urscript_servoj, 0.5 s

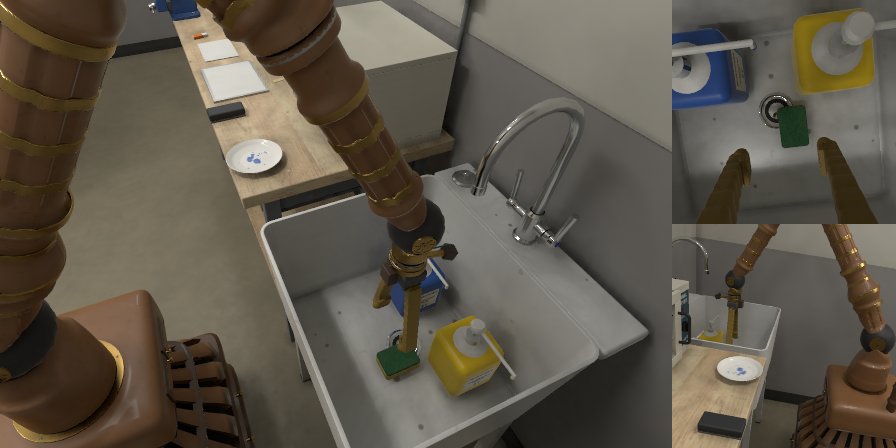R joints 12 31 121 1 29 -14, 701 -143 734, -1 1 -100, 2 -100 -2, 95. Camera 411 -513 1531, 26 64 -72, 92 -39 -1
servoj([0.2129, 0.5325, 2.1153, 0.0254, 0.5073, -0.2526])
rq_move(82)

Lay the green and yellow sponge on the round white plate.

servoj([0.2337, 0.6406, 2.1073, 0.0027, 0.3934, -0.2623])
